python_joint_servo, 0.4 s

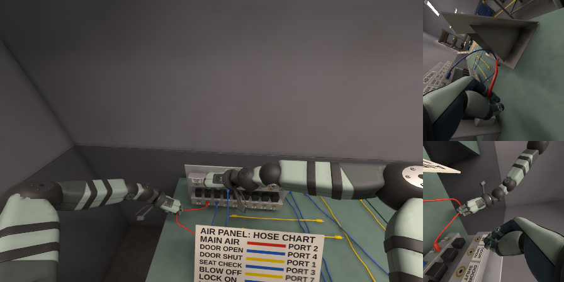R joints 117 25 59 110 15 4 -100, 504 49 1118, 46 15 -88, -1 99 16, 0, tips 12 37 104, 20 42 105, 6 43 105, -8 36 47. L joints 105 49 35 96 9 -27 -132, 473 211 930, 19 -7 -98, 7 100 -5, 0, tips 12 -31 104, 13 -47 105, 6 -37 63, -8 -34 56. Torso joints 847. Base. Camera 145 9 1598, 81 9 -58, 11 -99 0
right.servo_j([2.049, 0.435, 1.022, 1.913, 0.254, 0.068, -1.752])
right.gripper.move(0.000)
right.move_thumb(0.012, 0.037, 0.104)
right.move_index(0.020, 0.042, 0.105)
right.move_middle(0.006, 0.043, 0.105)
right.move_ring(-0.008, 0.036, 0.047)
left.servo_j([1.833, 0.855, 0.608, 1.676, 0.150, -0.480, -2.303])
left.gripper.move(0.000)
left.move_thumb(0.012, -0.031, 0.104)
left.move_index(0.013, -0.047, 0.105)
left.move_middle(0.006, -0.037, 0.063)
left.move_ring(-0.008, -0.034, 0.056)
torso.move(0.847)
base.move(0.000, 0.000, 0.000)

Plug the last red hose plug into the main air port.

right.servo_j([2.051, 0.433, 1.023, 1.916, 0.256, 0.072, -1.749])
right.move_thumb(0.013, 0.046, 0.101)
right.move_index(0.019, 0.037, 0.103)
right.move_middle(0.005, 0.039, 0.103)
left.servo_j([1.887, 0.857, 0.573, 1.706, 0.187, -0.485, -2.341])
left.move_index(0.014, -0.042, 0.104)
left.move_middle(0.005, -0.037, 0.063)
left.move_ring(-0.008, -0.034, 0.055)
